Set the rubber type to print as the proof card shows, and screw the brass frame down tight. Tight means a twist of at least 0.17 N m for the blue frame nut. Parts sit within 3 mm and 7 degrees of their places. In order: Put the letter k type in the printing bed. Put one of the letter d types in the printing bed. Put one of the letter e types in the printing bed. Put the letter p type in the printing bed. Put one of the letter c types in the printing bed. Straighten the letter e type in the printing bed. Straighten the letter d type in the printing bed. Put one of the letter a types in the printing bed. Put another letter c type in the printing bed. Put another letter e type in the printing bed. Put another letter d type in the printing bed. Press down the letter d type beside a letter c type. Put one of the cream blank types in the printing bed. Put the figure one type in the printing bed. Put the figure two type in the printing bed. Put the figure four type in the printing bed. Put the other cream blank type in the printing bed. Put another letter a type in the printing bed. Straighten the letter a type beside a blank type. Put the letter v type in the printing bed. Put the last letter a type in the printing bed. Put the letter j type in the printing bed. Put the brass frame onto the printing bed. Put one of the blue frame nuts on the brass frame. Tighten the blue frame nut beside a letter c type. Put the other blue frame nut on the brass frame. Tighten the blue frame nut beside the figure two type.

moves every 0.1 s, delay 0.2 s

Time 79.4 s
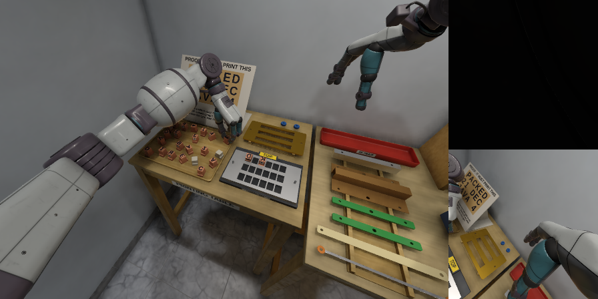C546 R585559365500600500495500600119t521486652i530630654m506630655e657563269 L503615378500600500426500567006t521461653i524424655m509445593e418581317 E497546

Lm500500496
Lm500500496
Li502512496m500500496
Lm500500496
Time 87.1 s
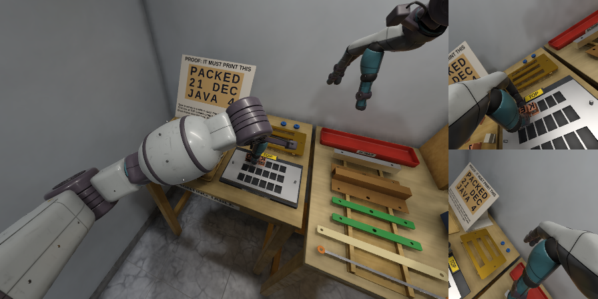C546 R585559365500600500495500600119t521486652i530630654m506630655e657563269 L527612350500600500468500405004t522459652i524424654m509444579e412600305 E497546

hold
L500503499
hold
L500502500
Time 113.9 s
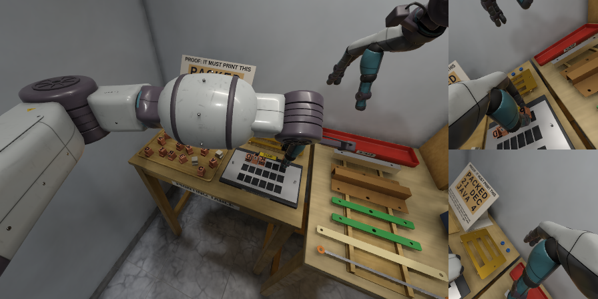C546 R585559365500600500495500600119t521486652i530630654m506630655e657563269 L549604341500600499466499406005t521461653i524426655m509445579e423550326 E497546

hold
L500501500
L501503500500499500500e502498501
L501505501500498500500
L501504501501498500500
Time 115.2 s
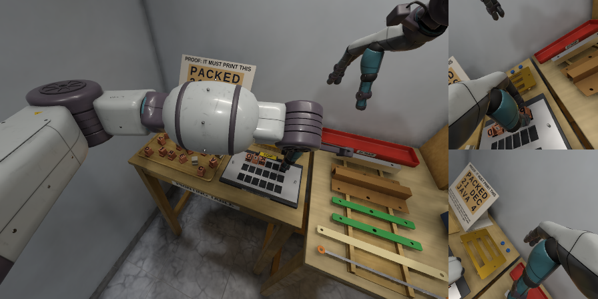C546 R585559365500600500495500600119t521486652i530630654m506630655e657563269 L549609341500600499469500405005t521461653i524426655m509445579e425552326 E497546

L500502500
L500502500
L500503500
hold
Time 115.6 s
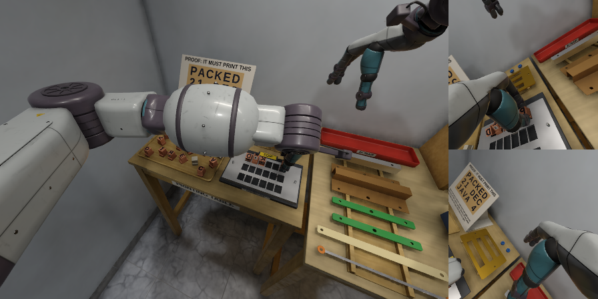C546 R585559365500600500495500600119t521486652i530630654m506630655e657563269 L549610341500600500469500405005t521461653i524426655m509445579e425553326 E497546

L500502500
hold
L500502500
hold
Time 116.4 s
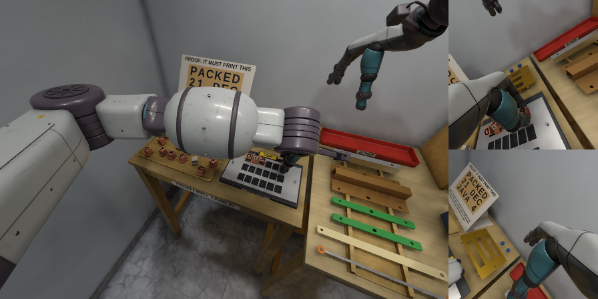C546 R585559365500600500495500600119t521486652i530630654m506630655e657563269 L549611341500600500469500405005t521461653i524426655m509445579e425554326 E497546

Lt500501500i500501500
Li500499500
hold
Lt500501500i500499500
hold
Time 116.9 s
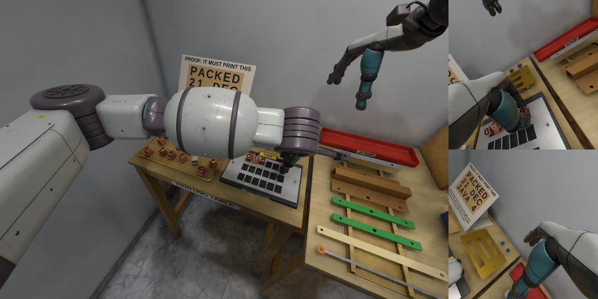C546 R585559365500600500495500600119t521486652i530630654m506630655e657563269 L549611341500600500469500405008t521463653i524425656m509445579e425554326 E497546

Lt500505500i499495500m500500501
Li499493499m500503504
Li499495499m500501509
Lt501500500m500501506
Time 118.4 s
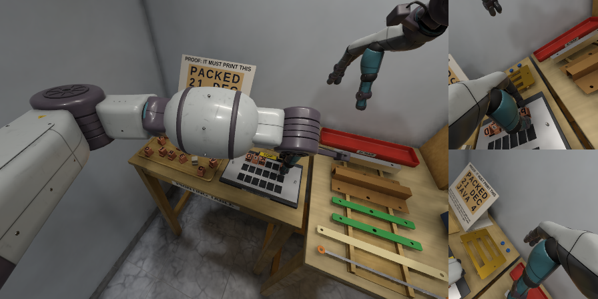C546 R585559365500600500495500600119t521486652i530630654m506630655e657563269 L549611341500600500469500405014t521466653i523418655m509446592e425554326 E497546

L499486500e500488501
L498482501
L492482504500499500500
L482486508500497501500
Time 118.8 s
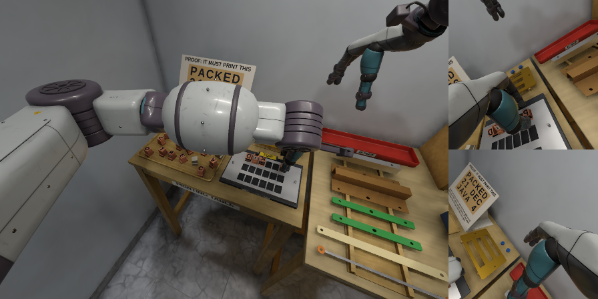C546 R585559365500600500495500600119t521486652i530630654m506630655e657563269 L549607341500600500469500405014t521466653i523418655m509446592e424552326 E497546

L471491513500494501500
L462495518500492500500e468495492
L456498520500492500500
L453500520500491500500
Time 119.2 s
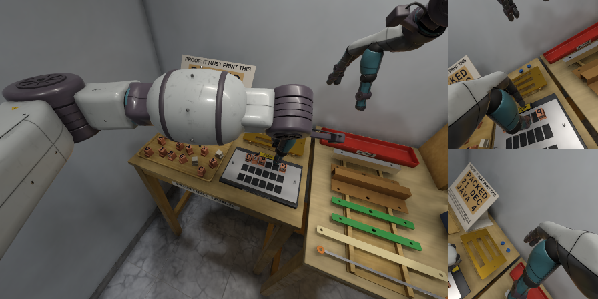C546 R585559365500600500495500600119t521486652i530630654m506630655e657563269 L540602345500600500475500403014t521466653i523418655m509446592e419549325 E497546

L453502519499491500500e463499487
L453502520500491500500
L453501520500491501500e465497484
L453500519500491501500
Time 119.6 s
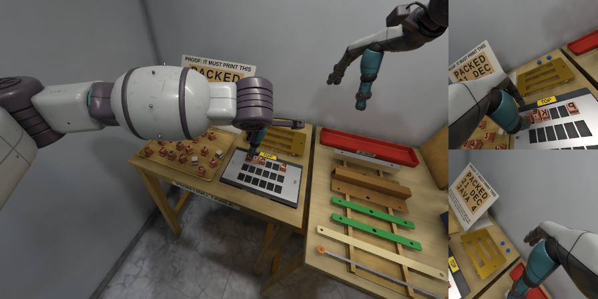C546 R585559365500600500495500600119t521486652i530630654m506630655e657563269 L518602354501600500489500401014t521466653i523418655m509446592e398548318 E497546

L453500518500491500500e468497483
L452502519500491500500
L452500521500491501500
L453499521500491501500e473496482
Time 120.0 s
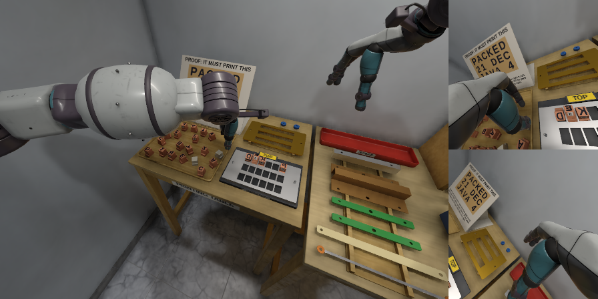C546 R585559365500600500495500600119t521486652i530630654m506630655e657563269 L500602362501600500501500400014t521466653i523418655m509446592e388547313 E497546

L453501520500491500500
L453500519500491500500e475497481
L454500518500491501500
L455499519500491501500
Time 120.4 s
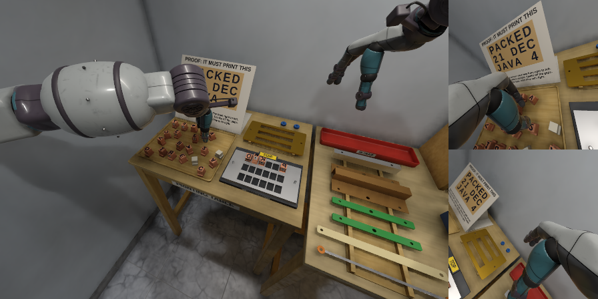C546 R585559365500600500495500600119t521486652i530630654m506630655e657563269 L480602370501600499514499401014t521466653i523418655m509446592e375547305 E497546

L455500519500491500500e481497484
L453501519500491500500
L453502519501491501500
L456503519501492501500e486499486
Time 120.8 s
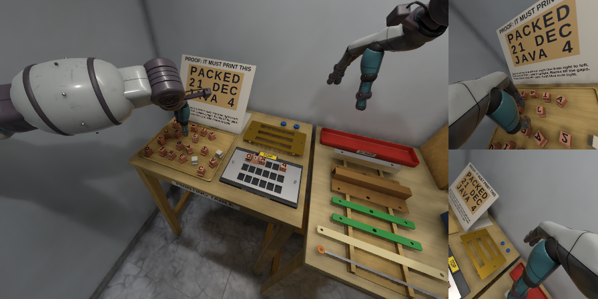C546 R585559365500600500495500600119t521486652i530630654m506630655e657563269 L458602379501600499528499404014t521466653i523418655m509446592e364545296 E497546

L464506516500494500500
L475510512500495500500
L486516506
L495520502
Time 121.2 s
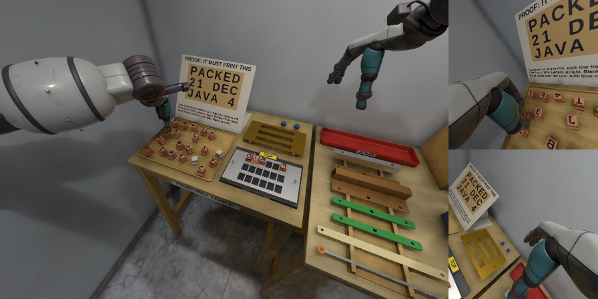C546 R585558365500600500495500600119t521486652i530630654m506630655e657563269 L443604386501600499537499407014t521466653i523418655m509446592e360546291 E497546

L499520500e500506499
L500517499
L500512499
L500507499
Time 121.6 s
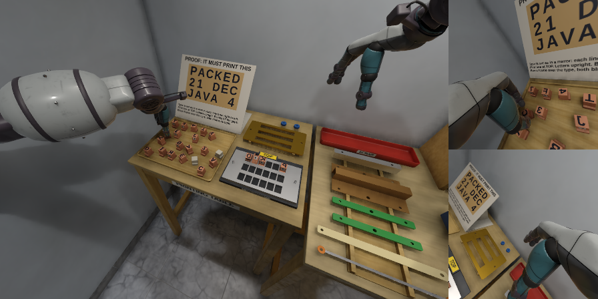C546 R585559365500600500495500600119t521486652i530630654m506630655e657563269 L441612387500600499538499408014t521466653i523418655m509446592e360549290 E497546

L500502500
hold
hold
hold
Lt500496500i500503500
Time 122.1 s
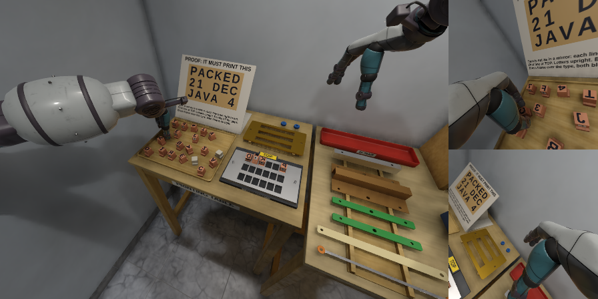C546 R585559365500600500495500600119t521486652i530630654m506630655e657563269 L441615386500600499538499408014t521466653i523418655m509446592e360550290 E497546

Lt500494500i501504500
Li501505500
Lt500495500i501505500
Lt500495500i500504500
Lt500497499i500502499
Lt501492497i501507497m500500498
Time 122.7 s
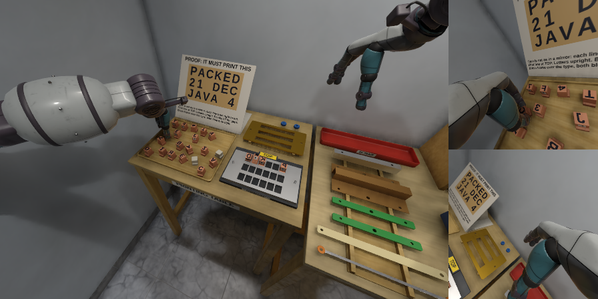C546 R585559365500600500495500600119t521486652i530630654m506630655e657563269 L441615386500600499538499408006t521461654i524422655m509446592e360550290 E497546

Lt501487496i502512496m500501496
Lt501487496i502513496
Lm500500496
Lm500500496
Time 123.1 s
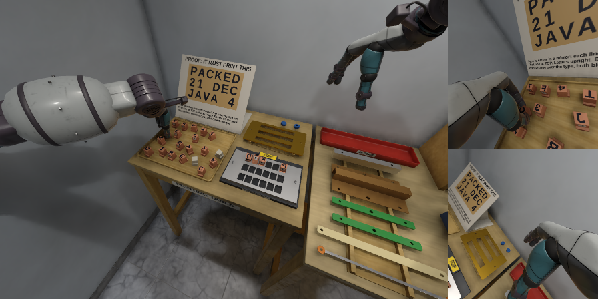C546 R585559365500600500495500600119t521486652i530630654m506630655e657563269 L441615386500600499538499408003t521459653i524423654m509447589e360550290 E497546

Lm500500496
Lm500500496
hold
L500499500m500500496
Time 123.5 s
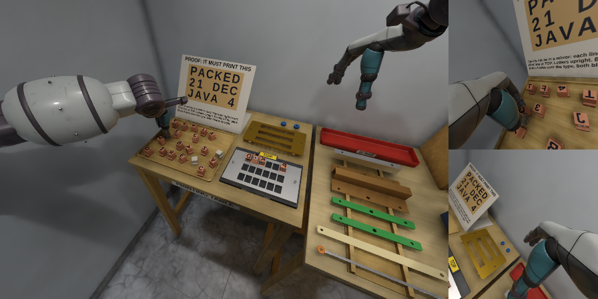C546 R585559365500600500495500600119t521486652i530630654m506630655e657563269 L441615386500600499538499408003t521458653i524423654m509447585e360550290 E497546

L500496500
L500491500
L500486500m500498499
L501481500
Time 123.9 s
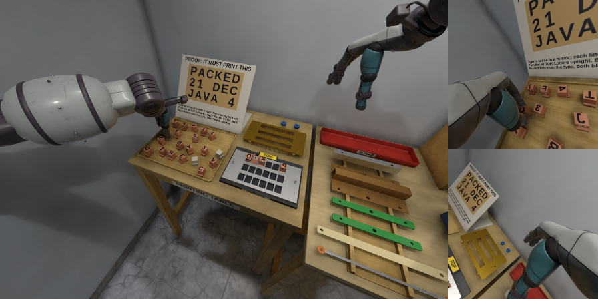C546 R585559365500600500495500600119t521486652i530630654m506630655e657563269 L441613386500600499538499408003t521458653i524423654m509447580e360550290 E497546

L502479499e500489502
L504480498
L511483496500503500500
L521486492500506500500
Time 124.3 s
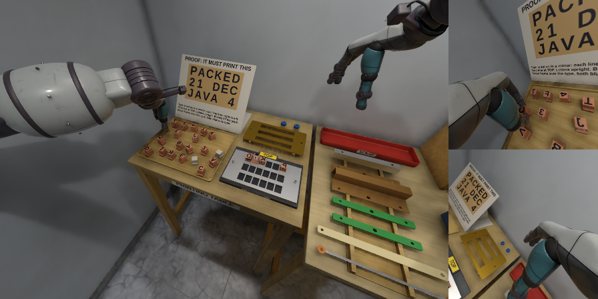C546 R585558365500600500495500600119t521486652i530630654m506630655e657563269 L441605386500600500538500408004t521458653i524423654m509445579e359547290 E497546

L531492488500508500500
L540497485500510500500e511497511
L544500483499511500500
L546499482499512500500
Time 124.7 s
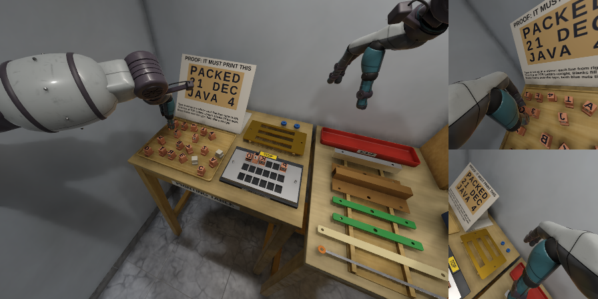C546 R585558365500600500495500600119t521486652i530630654m506630655e657563269 L452600382500600500530500404004t521458653i524423654m509445579e361545292 E497546

L545502482500512500500e515502514
L545501483500512500500
L545501482500512499500
L546500481500512499500e519501516
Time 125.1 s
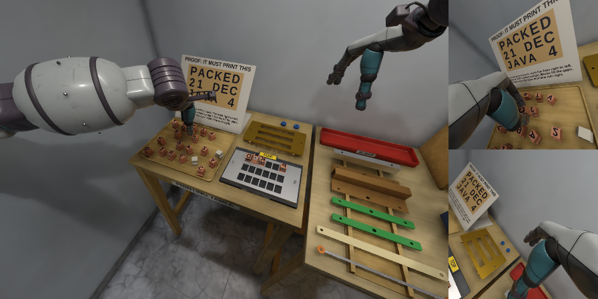C546 R585559365500600500495500600119t521486652i530630654m506630655e657563269 L471601375500600500513500401004t521458653i524423654m509445579e368545299 E497546

L546499482500512499500
L547499482499513500500
L547500481499512500500e525500517
L545500480500512499500
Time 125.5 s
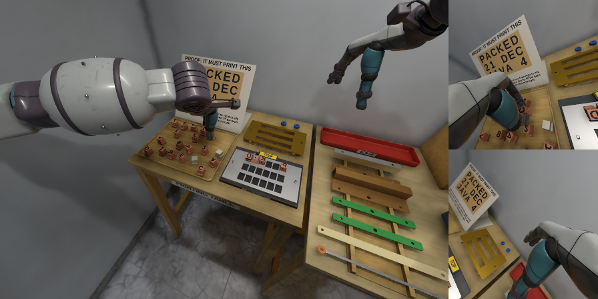C546 R585558365500600500495500600119t521486652i530630654m506630655e657563269 L490600367500600500495500400004t521458653i524423654m509445579e376545305 E497546

L539500482500511499500
L531501485500509500500e518501511
L522500491500506500500
L512499496
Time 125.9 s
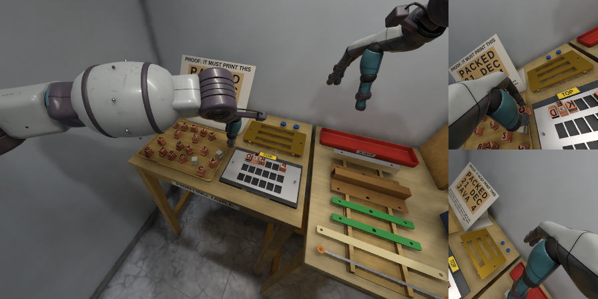C546 R585559365500600500495500600119t521486652i530630654m506630655e657563269 L508601359500600499478499402004t521458653i524423654m509445579e387547312 E497546

L505499499500501499500
hold
hold
hold
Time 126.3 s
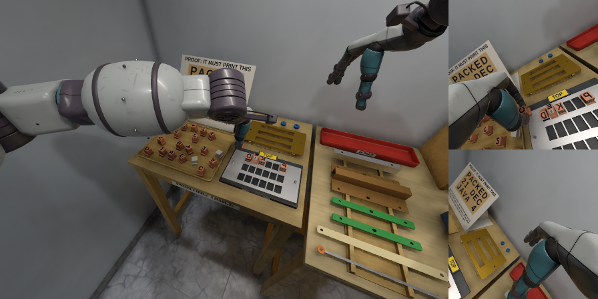C546 R585559365500600500495500600119t521486652i530630654m506630655e657563269 L513601357500600500474500403004t521458653i524423654m509445579e391546315 E497546

hold
L502500499
L505500497500501500500
L514499492
L524499487500502500500e519498510
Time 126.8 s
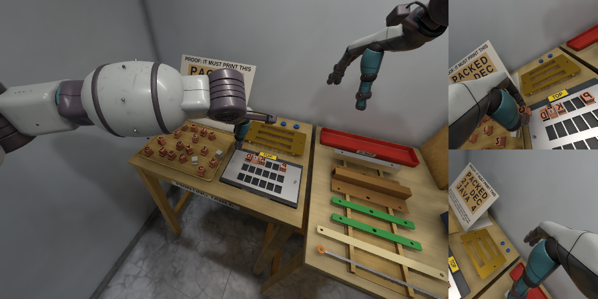C546 R585559365500600500495500600119t521486652i530630654m506630655e657563269 L513601357500600500474500403004t521458653i524423654m509445579e391547315 E497546

L534501483500503500500
L540502481500504500500
L540504481500504500500e535503514
L534505485500503500500
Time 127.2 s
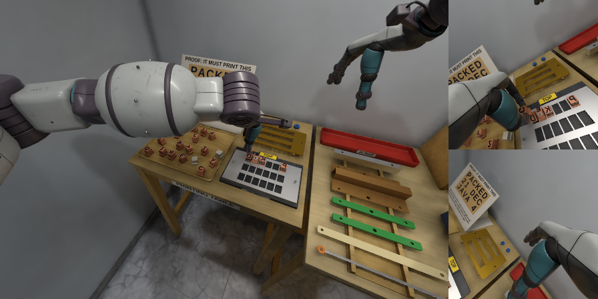C546 R585559365500600500495500600119t521486652i530630654m506630655e657563269 L522601352500600500471500404004t521458653i524423654m509445579e398547318 E497546

L523506490500502500500
L512506494
L504505498500501499500
L501503500
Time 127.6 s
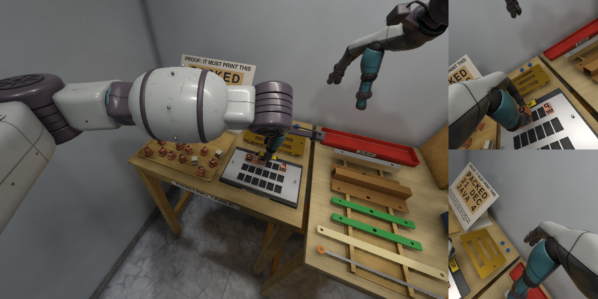C546 R585559365500600500495500600119t521486652i530630654m506630655e656563269 L537603346500600500467499406004t521458653i524423654m509445579e411548323 E497546

L500502500
hold
hold
hold
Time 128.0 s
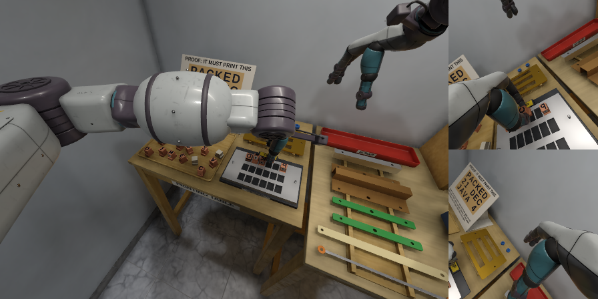C546 R585559365500600500495500600119t521486652i530630654m506630655e657563269 L538604345501600500466500406004t521458653i524423654m509445579e412549323 E497546

hold
L500502500500499500500
L499504499
L499505499500499500500
L499504500500498500500
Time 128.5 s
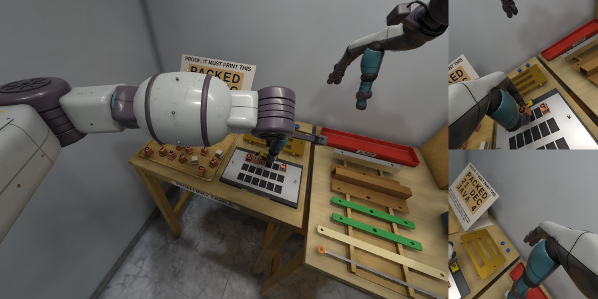C546 R585559365500600500495500600119t521486652i530630654m506630655e657563269 L538604345501600500466500406004t521458653i524423654m509445579e412550323 E497546

L500504500
L500506500
L500499500
L499498501
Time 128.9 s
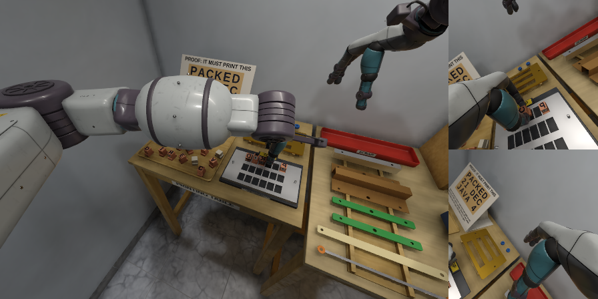C546 R585559365500600500495500600119t521486652i530630654m506630655e657563269 L538606345501600500468500405004t521458653i524423654m509445579e412551323 E497546

hold
hold
hold
hold
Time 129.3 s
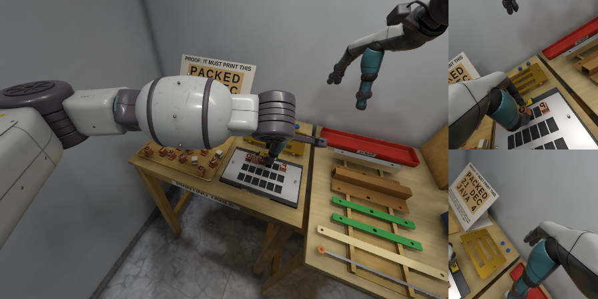C546 R585559365500600500495500600119t521486652i530630654m506630655e657563269 L538606345501600499468500405004t521458653i524424654m509445579e412551323 E497546

hold
L499501500
L499502499
L500503500
hold
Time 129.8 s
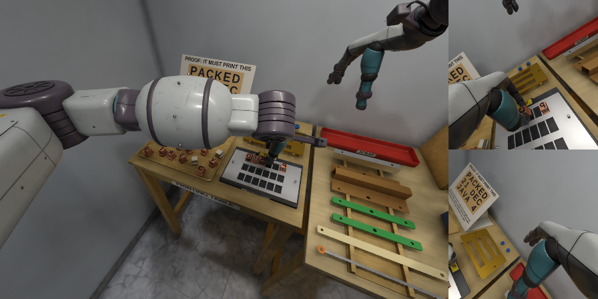C546 R585559365500600500495500600119t521486652i530630654m506630655e657563269 L538606345501600499468500405004t521458653i524424654m509445579e412551323 E497546

hold
hold
L499502500
hold
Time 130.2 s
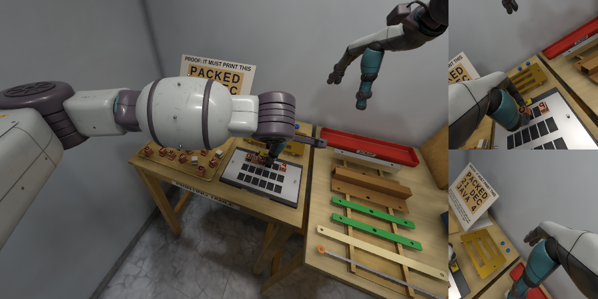C546 R585559365500600500495500600119t521486652i530630654m506630655e657563269 L538606345501600500468500405004t521458653i524424654m509445579e412552323 E497546

L500503500
L500503500
hold
L500501500
L500502500
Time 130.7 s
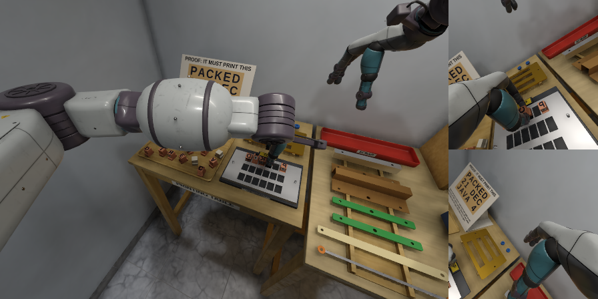C546 R585559365500600500495500600119t521486652i530630654m506630655e657563269 L538607345501600499468500405004t521458653i524423654m509445579e412552323 E497546

L500503500
hold
L500502500
L500502500
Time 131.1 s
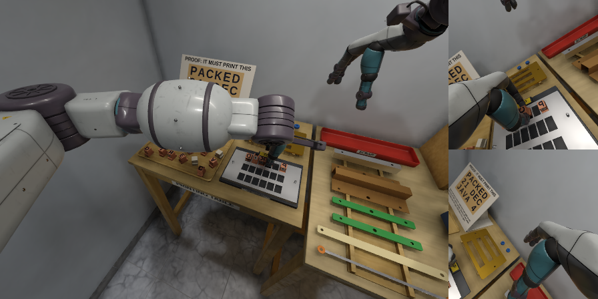C546 R585559365500600500495500600119t521486652i530630654m506630655e657563269 L538608345501600499468500405004t521458653i524423654m509445579e412553323 E497546

L500503500
hold
L500502500
L500502500
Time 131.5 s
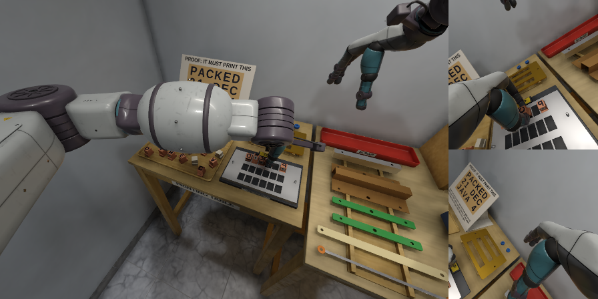C546 R585559365500600500495500600119t521486652i530630654m506630655e657563269 L538609345501600499468500405004t521458653i524423654m509445579e412553323 E497546

L500503500
hold
L500502500
L500502500
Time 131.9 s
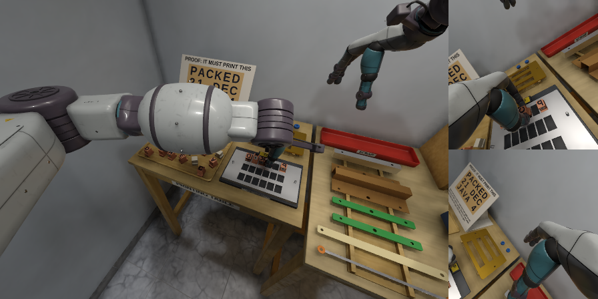C546 R585559365500600500495500600119t521486652i530630654m506630655e657563269 L538610345501600499468500405004t521458653i524423654m509445579e412554323 E497546

L500503500
Lt503487496m500499499
L500503500
hold
